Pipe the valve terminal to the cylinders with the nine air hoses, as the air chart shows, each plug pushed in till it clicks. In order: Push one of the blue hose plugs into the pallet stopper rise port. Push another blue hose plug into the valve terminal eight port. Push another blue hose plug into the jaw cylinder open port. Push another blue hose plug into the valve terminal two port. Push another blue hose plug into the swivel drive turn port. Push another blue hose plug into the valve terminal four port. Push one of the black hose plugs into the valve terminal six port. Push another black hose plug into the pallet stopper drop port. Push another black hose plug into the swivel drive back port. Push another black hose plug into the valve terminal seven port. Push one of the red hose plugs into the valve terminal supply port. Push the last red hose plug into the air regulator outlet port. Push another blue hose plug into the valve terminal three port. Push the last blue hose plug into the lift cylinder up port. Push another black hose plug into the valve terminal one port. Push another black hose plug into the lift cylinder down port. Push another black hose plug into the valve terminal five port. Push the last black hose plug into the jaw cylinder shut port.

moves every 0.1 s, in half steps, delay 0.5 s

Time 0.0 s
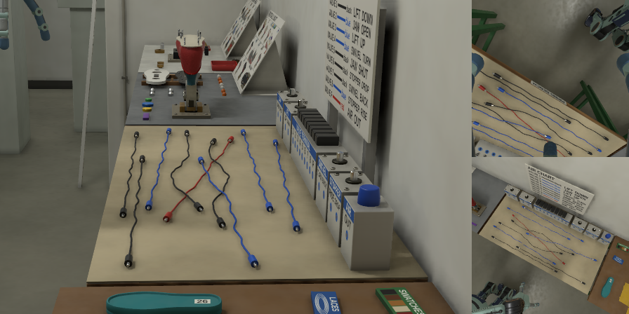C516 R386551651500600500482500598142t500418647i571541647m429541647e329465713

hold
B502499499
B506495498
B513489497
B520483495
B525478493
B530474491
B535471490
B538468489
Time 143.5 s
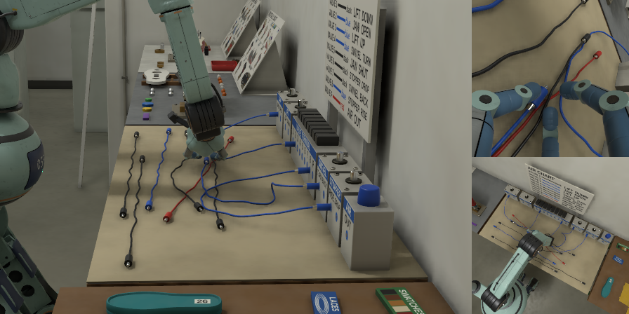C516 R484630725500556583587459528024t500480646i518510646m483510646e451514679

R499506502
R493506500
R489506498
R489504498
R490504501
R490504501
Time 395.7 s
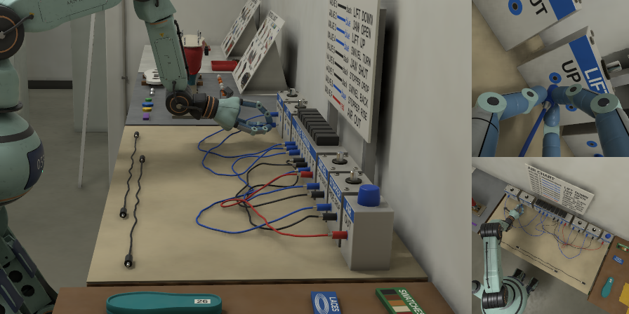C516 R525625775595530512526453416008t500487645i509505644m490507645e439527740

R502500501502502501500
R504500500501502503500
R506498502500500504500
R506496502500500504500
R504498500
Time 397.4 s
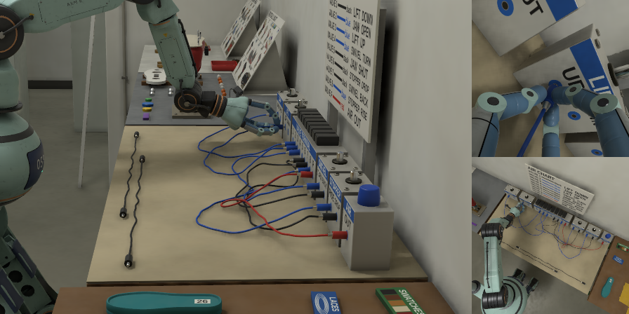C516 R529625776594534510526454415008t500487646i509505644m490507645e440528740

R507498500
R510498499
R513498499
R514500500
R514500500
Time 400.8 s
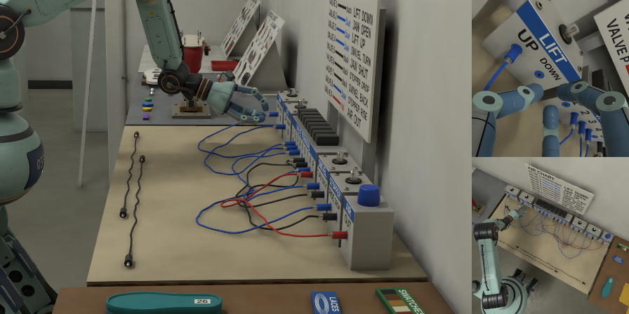C516 R519611759592537488505457410020t500482647i515509646m485509646e434510737

R475502409502524504500
R475502409501524503500
R474502410501522503500
R473500412502522501500
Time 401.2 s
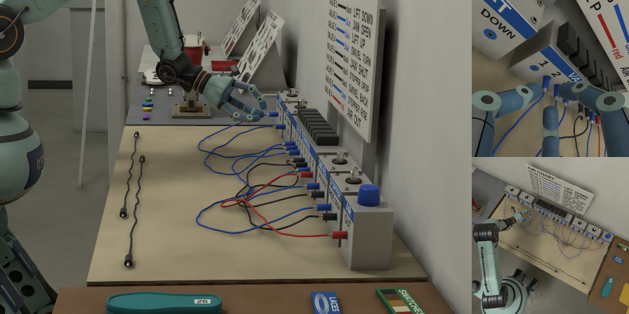C516 R516608742587540471489459410022t500481647i516509647m484510647e434505733

R472502416502520501500
R473504419502520504500
R473500419502520504500
R473498419501518503500
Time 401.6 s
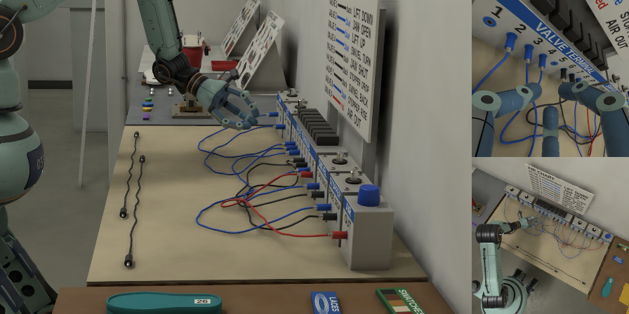C516 R510609721579543457474460412022t500481647i516509647m484510647e435502726

R471500418501518503500
R470502417501518503500
R468502416501516503500
R467502413501516503500
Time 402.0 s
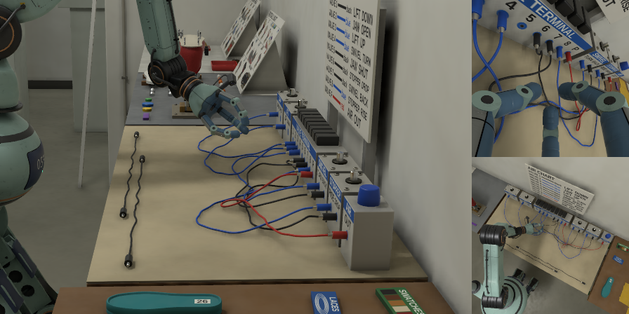C516 R504609702571545446462461416022t500481647i516509647m484510647e436499719

R470502413502516501500
R472502414502516501500
R469504414501516503500
R466504415501516503500
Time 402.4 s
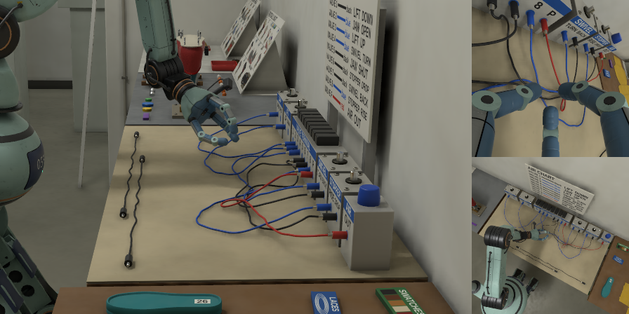C516 R497609684563547438452461422022t500481647i516509647m484510647e437496711

R467502413501516503500
R469504414501516503500
R471508415502516501500
R470510417502516501500
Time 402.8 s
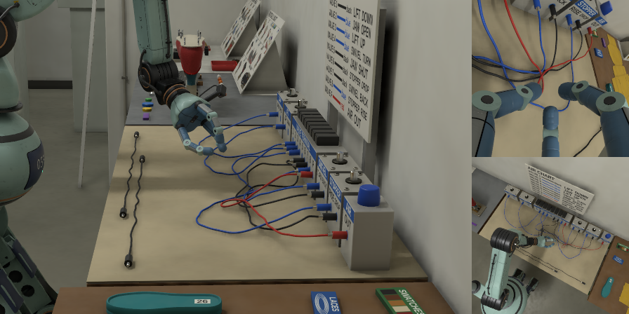C516 R489610662553549431443461428022t500481647i516509647m484510647e439494699

R471508415501514503500
R469506414501514503500
R468506416502516501500
R467504418503516502500
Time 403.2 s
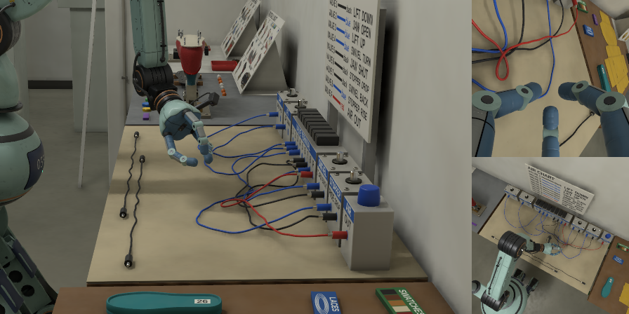C516 R482611643544551426435461435022t500481647i516509647m484510647e440494688

R465502417502516504500
R467502418501516503500
R470504420501516503500
R475506420502516501500
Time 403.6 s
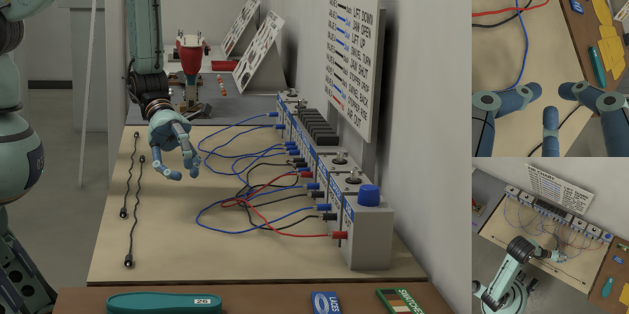C516 R476613626536552422430460441022t500481647i516509647m484510647e439494679

R471516418502514501500
R470530417501514503500
R471542423501514503500
R473550431501514503500
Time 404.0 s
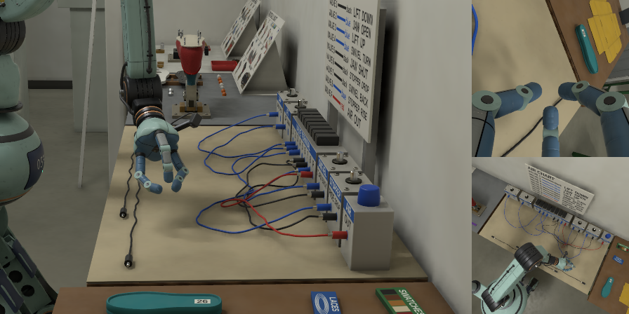C516 R467614605524554419423460450022t500481647i516509647m484510647e437495664

R479546444502512501500
R481540455500510500500
R487528468500506500500
R492518479
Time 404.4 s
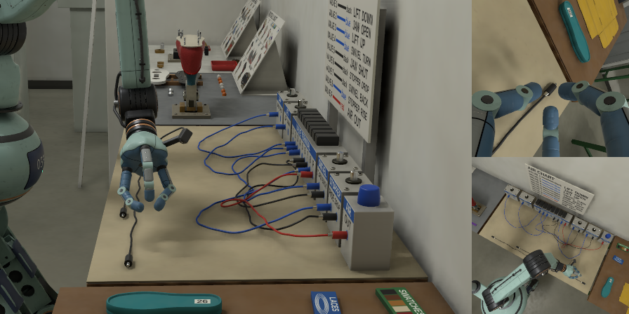C516 R460619587514555418419459459022t500481647i516509647m484510647e436501652

R496508491
R499502497500500500500
hold
hold
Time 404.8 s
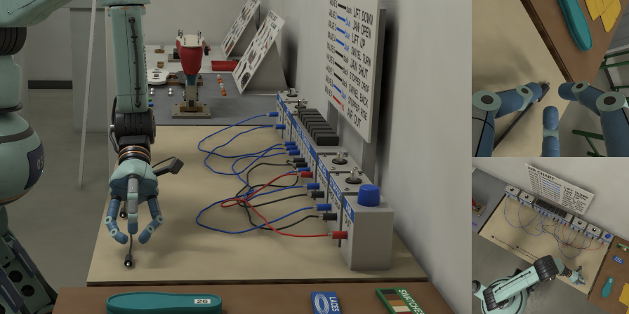C516 R455628575506556417416458466022t500481647i516509647m484510647e437510644

R500500500
R499502497500498500500
R500504493500496500500
R500508493500496500500
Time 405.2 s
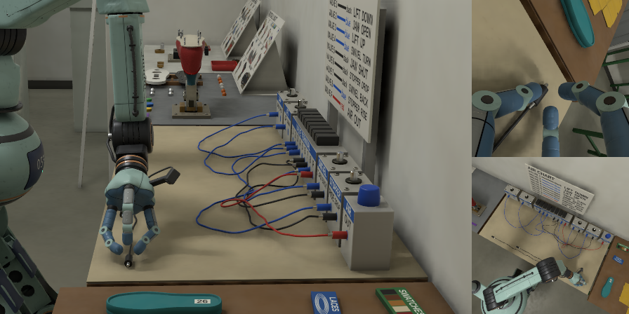C516 R454630573506556417416458466022t500481647i516509647m484510647e437511643

R500510496500496500500
R499512497
R498512499
R499512502
R500510500
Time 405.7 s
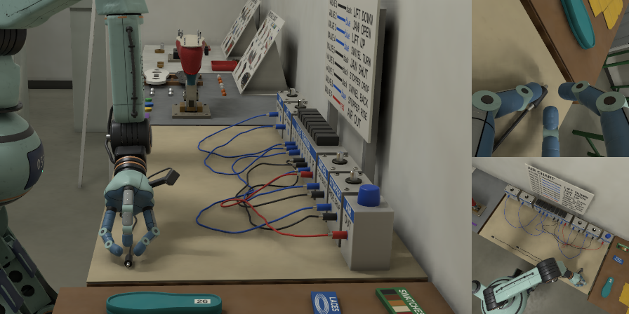C516 R455631572507556417416458464022t500481647i516509647m484510647e437511641

R500508500
R500508500
hold
Rm499499500
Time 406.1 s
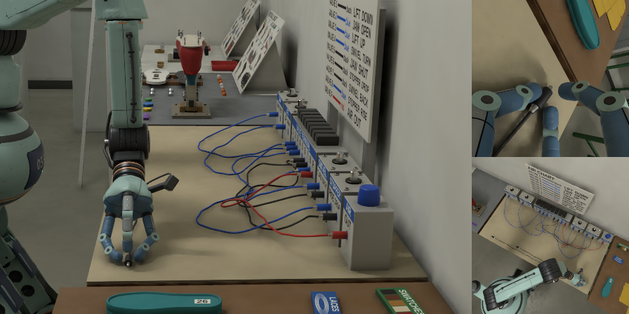C516 R454633572508556418417458463022t500481647i516509647m484510647e438514640

Rt500497501m499498500
hold
Rt500500501i497498498m501497499
R498510499t500503499i493496497m505495498
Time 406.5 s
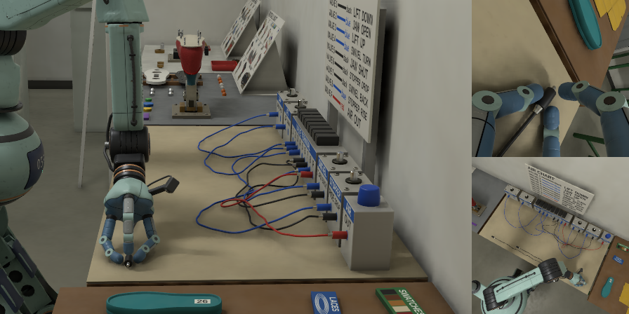C516 R455634572509556417417459464020t500483646i516509647m484510646e438515640

hold
Rt500502499i495497498
Rm503497498
Rm503496498
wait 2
R498494499
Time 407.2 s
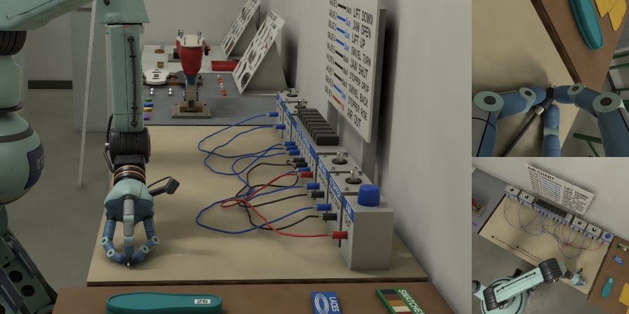C516 R455634572509556417417459464011t500486645i510506644m487509645e438515640

R498480499
R502462501500500500500t500501500m501497499
R508450505500500496500t500501500i501501501m500498500
R524440515500500488500
R539436524502502482500
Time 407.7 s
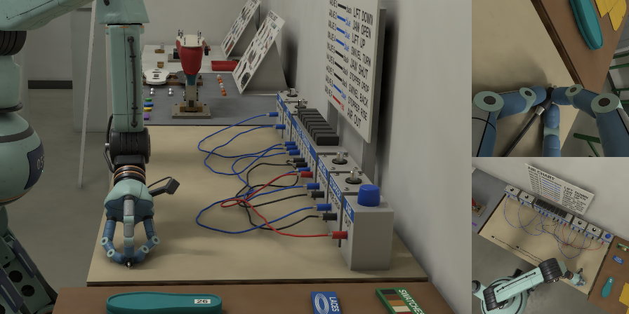C516 R455634572509556417417459463010t500486645i509505644m488509645e438514640

R551440532502502478500m502498499
R558446536500502477500
R559456535501502479500
R558462532502500482500
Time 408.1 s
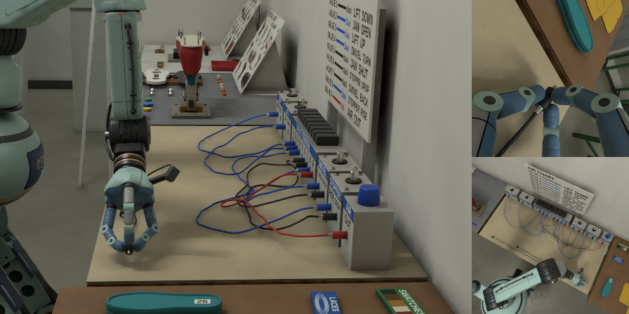C516 R456625572510556418416461463011t500485646i509505644m487508646e435505644

R564466531501500484500
R566470530500500486500t500502499
R566474530500500488500
R567476528500500488500
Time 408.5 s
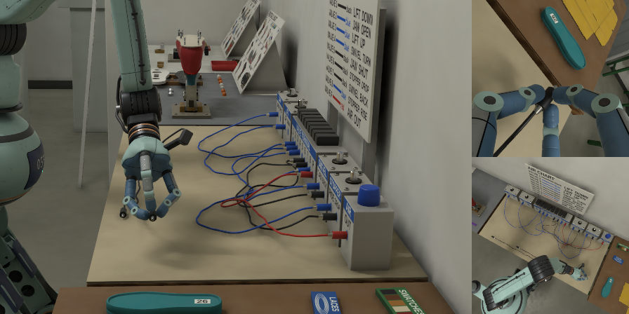C516 R466614579517554418410474464012t500485646i510506645m487508646e434498651

R570478528500500488500m501497499
R572482529500500488500t500502500
R573484530501500487500
R576488529501500487500
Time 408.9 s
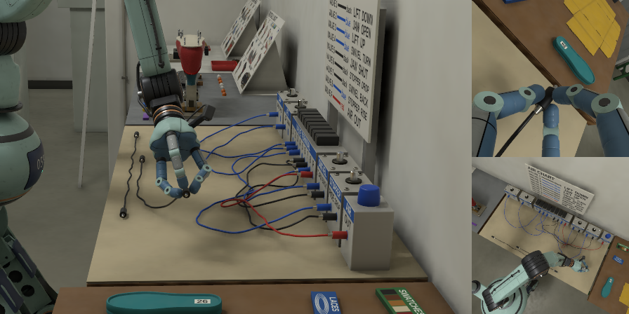C516 R480606586523552418408485464012t500485646i510506645m487508646e434495658

R575494531501500487500
R573500534501500484500i499499500m502497499
R573504534501500484500
R576504534501500484500
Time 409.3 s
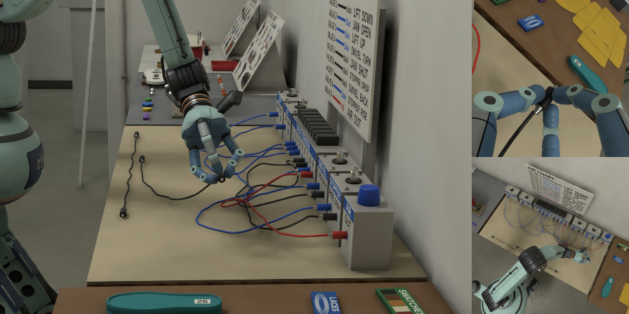C516 R498601593528550418407495465012t500485646i510506645m487508646e438497664

R577502532500500481500
R577502527501502479500
R579506521502500478500
R574514514500500477500
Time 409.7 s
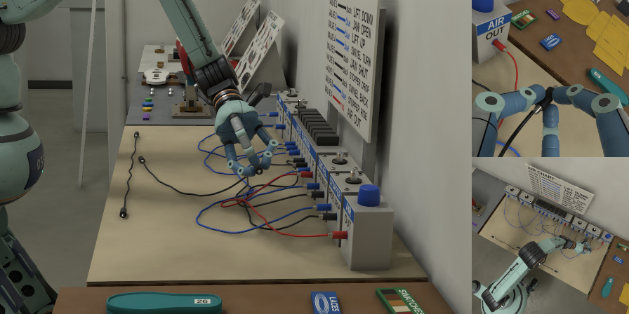C516 R514600600533548418406505466011t500485646i509506645m487508646e444503669

R561526508500500481500
R547530504500500486500t500503499
R531524500
R516518501500498496500i499500500m503497499
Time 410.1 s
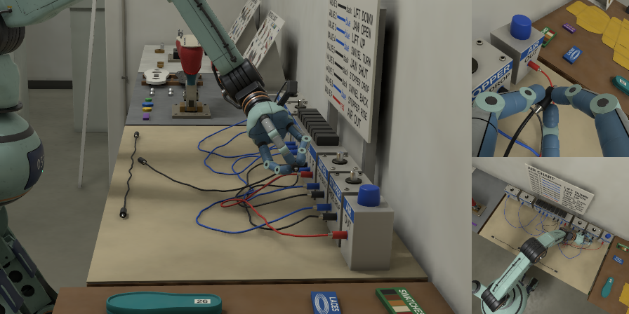C516 R529600605537544418407517467011t500485646i509505645m487508646e448510671

R506508499
hold
hold
hold
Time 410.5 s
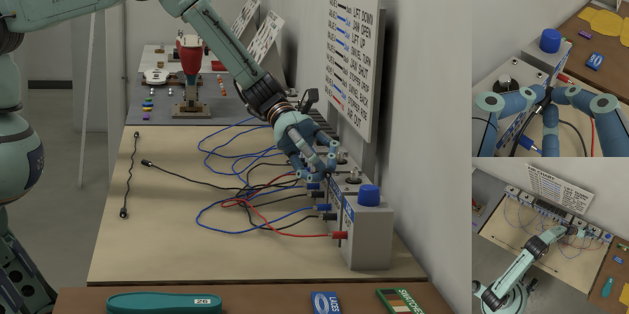C516 R543605607542539418410530468011t500485646i509505645m487508646e454522672

R500502504
R500502507
R499502509
R500502507t500502499m502498499
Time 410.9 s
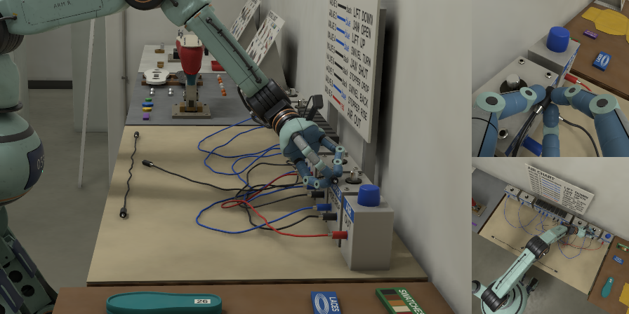C516 R545607607543538418411531467010t500485646i508505645m487508646e455525672

R502502504t500501500m501499500
R503502502t500499500i501501500m499500500
R504506500m499500500
R504508500
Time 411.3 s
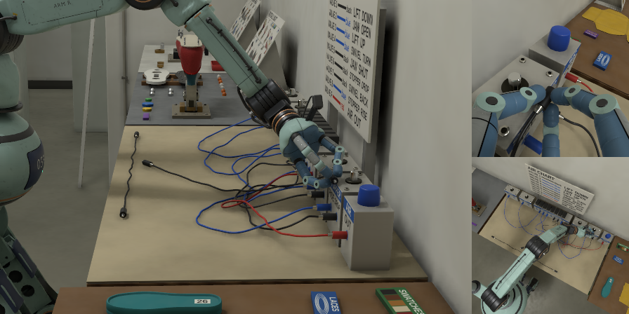C516 R545607608543538418411531467010t500485646i508505645m487508646e455525672

R506506502
R507504500
Rt500501500i499499500
Ri498498499
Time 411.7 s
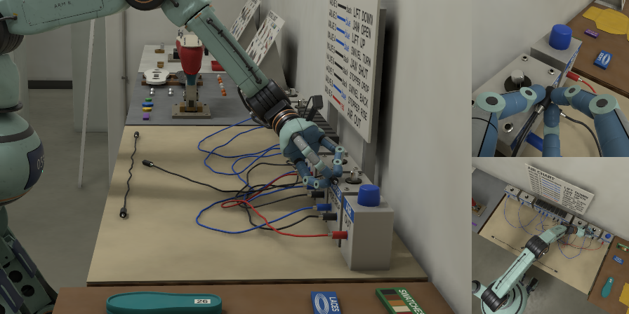C516 R546608609543538418411531467011t500485646i508505645m487509647e455526673

Rt500503500i502501501m503497500
Rt500502499i499499499m503497498
Rt500501499
hold
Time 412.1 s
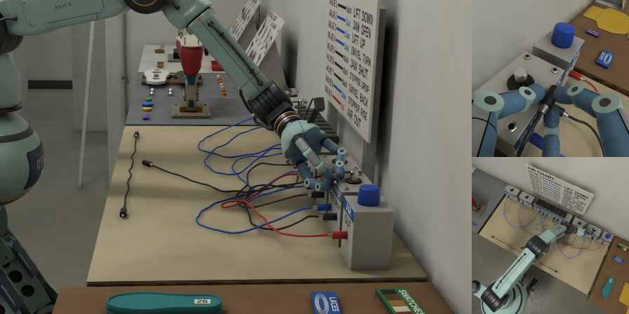C516 R546609609543538418411531467014t500484646i511507645m486509647e455528673

Ri498499500m501498499
hold
hold
Ri499500500m501499500
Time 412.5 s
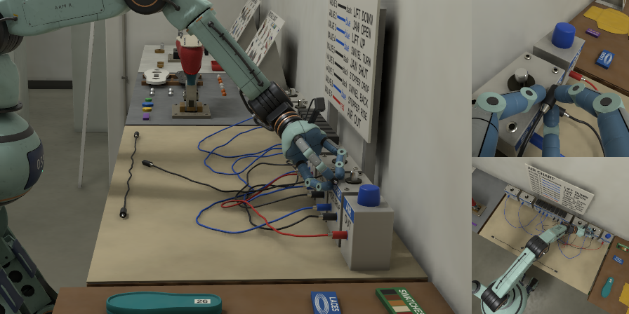C516 R547609609543538418411531467013t500486646i512507646m487509647e455528673

R503502499t500501500i500500499m501500500
Rt500501500m501500500
R503504499t500500499
Rt500499500i500501500m501498499
Rt500501500i498499500m502497499
hold
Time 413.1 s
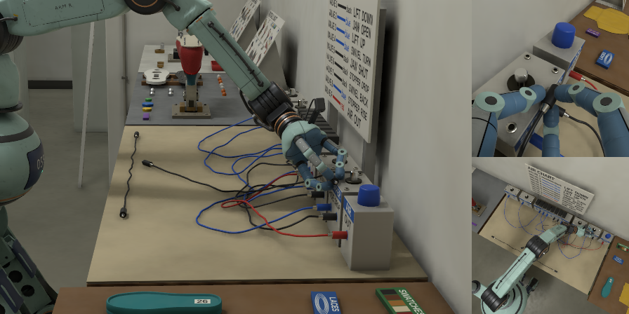C516 R547609609543538418411531467013t500485646i512507646m487509646e456528673

hold
Rm502498499
hold
hold
